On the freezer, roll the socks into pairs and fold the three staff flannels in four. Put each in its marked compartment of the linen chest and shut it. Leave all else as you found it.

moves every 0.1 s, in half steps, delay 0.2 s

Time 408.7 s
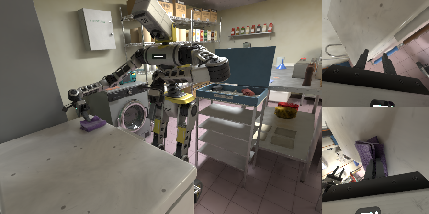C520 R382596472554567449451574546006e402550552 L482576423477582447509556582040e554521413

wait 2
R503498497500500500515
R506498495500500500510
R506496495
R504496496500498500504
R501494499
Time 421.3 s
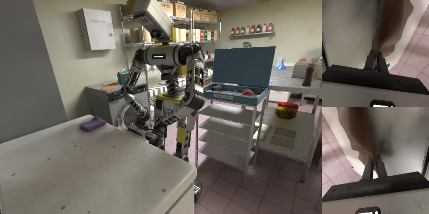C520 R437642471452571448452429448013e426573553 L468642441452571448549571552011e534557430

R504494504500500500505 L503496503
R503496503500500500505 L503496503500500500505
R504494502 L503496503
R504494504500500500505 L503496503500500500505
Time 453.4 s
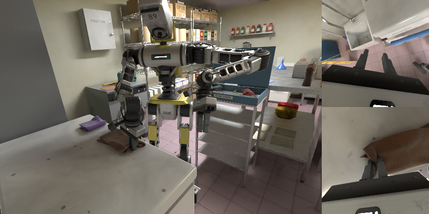C520 R460600401486598512428481567014e444551463 L534578389485587453476543587040e609517440

R495506504500500500497
hold
R498506501500502500497
hold
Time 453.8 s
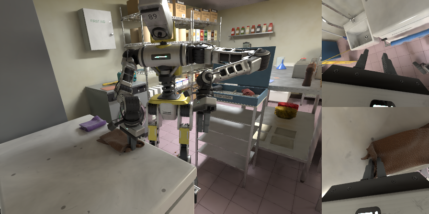C520 R459600402486598512428481567010e443552463 L534578389485587453476543587040e609517440

R499506502500500500497
hold
hold
hold
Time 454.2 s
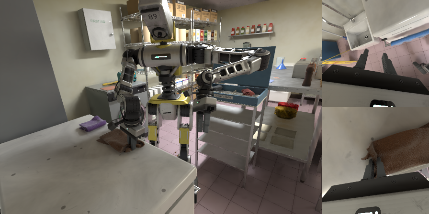C520 R459600402485598512428481567009e443552463 L534578389485587453476543587040e609517440

R498498501499500498500
R498494501498500494500
R496484501495502491497
R496472501492502488500
R498466501489500484500
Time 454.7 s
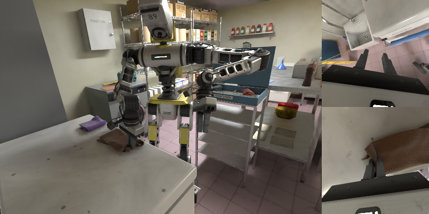C520 R459599402488599511427484567008e443552464 L534578389485587453476543587040e609517440

R498468501487500485500
R495470504485500484500
R490472509484500482500
R485474513484500482500
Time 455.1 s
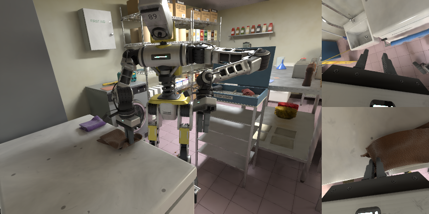C520 R458592402498600502427498568008e438555467 L534578389485587453476543587040e609517440

R482478516484500482500
R480480518484500482500
R481482520485500484500
R480486518485500484500
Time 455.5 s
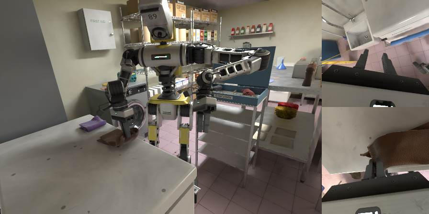C520 R455587405512599489428516567008e432561474 L534578389485587453476543587040e609517440

R480488518487500483500
R480490518487500485500
R479492521487500485500
R479494521487500485500
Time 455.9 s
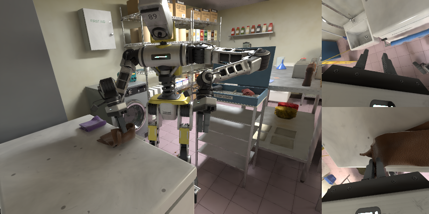C520 R451583410524595478431532565008e426566482 L534578389485587453476543587040e609517440

R479494519487500485500
R479494519487500485500
R479496519485500486500
R477498521487500485500
